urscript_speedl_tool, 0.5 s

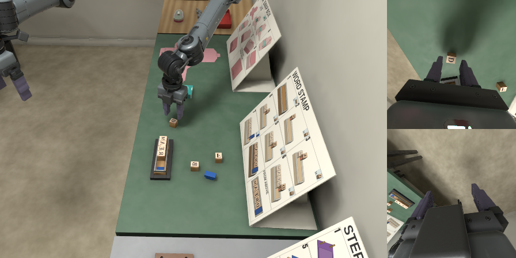R -514 531 672, 0 100 0, -89 0 45, 94. L -63 730 797, 0 100 0, 91 0 -41, 42. Base. Camera 1552, 1 71 70, 100 -1 0

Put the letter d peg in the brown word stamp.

speedl(in_tool([0.000, 0.000, 0.000, 0.00, 0.00, 0.00]), a=5) # right
rq_move(0) # right
speedl(in_tool([0.002, 0.000, 0.009, 0.00, 0.00, -0.03]), a=5) # left
rq_move(141) # left
set_base([0.000, 0.000, 0.000])
